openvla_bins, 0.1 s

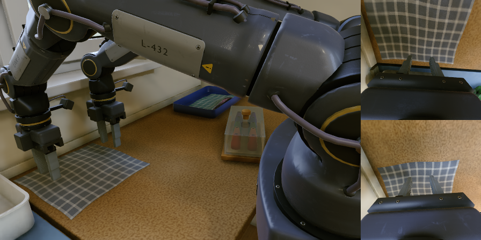R -207 60 773, 4 93 37, 81 18 -55, 46. L -317 123 629, 5 93 37, 81 18 -55, 46. Base. Camera 397, -4 -93 -37

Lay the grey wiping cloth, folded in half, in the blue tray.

127 134 132 128 128 128 107 127 135 131 128 128 128 107 128 128 128
